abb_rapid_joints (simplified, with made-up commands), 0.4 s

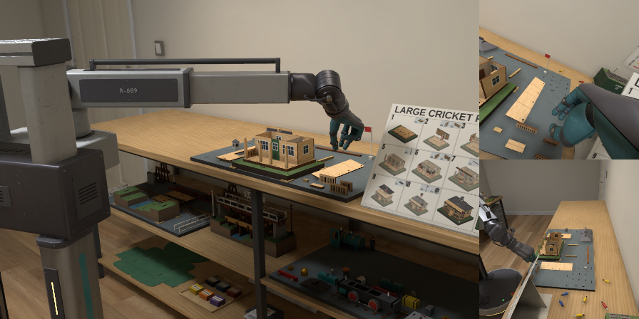R joints 68 88 235 35 -68 -41, 444 -662 147, 13 23 -97, 86 -50 0, 14, tips 15 33 122, 24 62 123, 6 62 123, -9 32 78, -18 32 70. Torso joints 715. Base. Camera -1060 -1054 550, 87 41 -27, 42 -91 -5
MoveAbsJ [68.2,87.8,235.2,35.1,-68.0,-40.5], v10, fine, tool0;
g_MoveTo 13.9;
Set_thumb [14.8,32.9,122.3];
Set_index [23.8,61.6,122.7];
Set_middle [6.3,61.9,122.6];
Set_ring [-8.9,31.8,78.5];
Set_little [-18.4,32.2,70.4];
Set_torso [715.0];
Set_base [0.0,0.0,0.0];

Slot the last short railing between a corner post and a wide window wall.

MoveAbsJ [70.2,83.6,277.4,37.4,-69.8,-50.2], v500, fine, tool0;
g_MoveTo 14.0;
Set_thumb [14.9,32.4,121.8];
Set_index [23.8,61.5,122.8];
Set_ring [-8.9,31.7,77.7];
Set_little [-17.8,32.6,70.8];
Set_base [0.0,0.3,0.0];
